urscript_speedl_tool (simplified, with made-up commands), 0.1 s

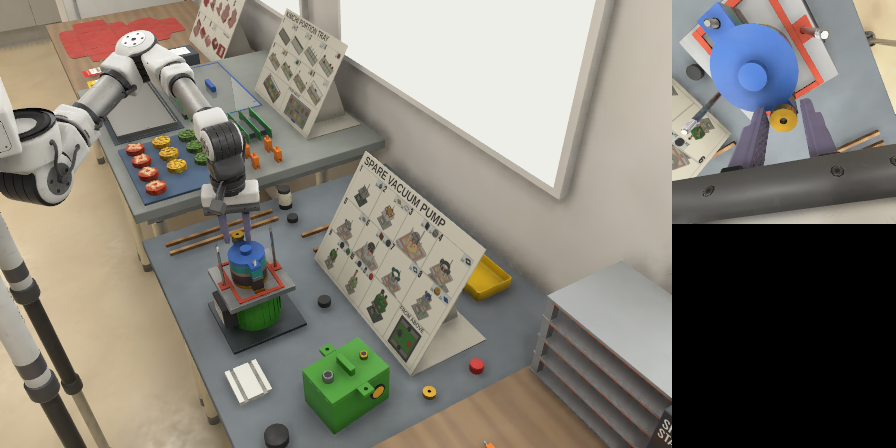R -231 754 973, 0 100 0, -99 0 -13, 33. Base. Camera 953, -2 60 80, 100 3 0

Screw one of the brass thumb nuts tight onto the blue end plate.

speedl(in_tool([0.000, 0.000, 0.000, 0.00, 0.00, 0.00]), a=5)
rq_move(255)
set_base([0.000, 0.000, 0.00])
